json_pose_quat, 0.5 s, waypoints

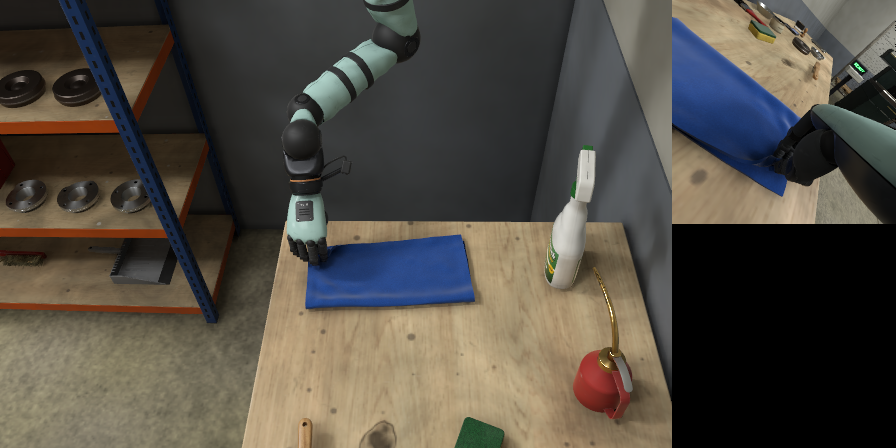R 302 -86 24, 1 -1 -100, 100 10 1, 1, tips 12 37 124, 21 52 125, 5 54 126, -11 49 122, -29 50 109. Base. Camera 1078 114 1004, -65 -13 -75, -9 99 -10
{"arm": {"position": [0.302, -0.086, 0.024], "rotation": [0.005, 0.672, 0.741, 0.000], "gripper": 0.001, "thumb": [0.012, 0.037, 0.124], "index": [0.021, 0.052, 0.125], "middle": [0.005, 0.054, 0.126], "ring": [-0.011, 0.049, 0.122], "little": [-0.029, 0.050, 0.109]}, "base": [0.000, 0.000, 0.000]}

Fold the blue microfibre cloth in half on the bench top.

{"arm": {"gripper": 0.017, "thumb": [0.016, 0.031, 0.124], "index": [0.022, 0.063, 0.125], "middle": [0.005, 0.063, 0.125], "ring": [-0.012, 0.061, 0.122], "little": [-0.031, 0.062, 0.110]}, "base": [0.000, 0.001, 0.000]}
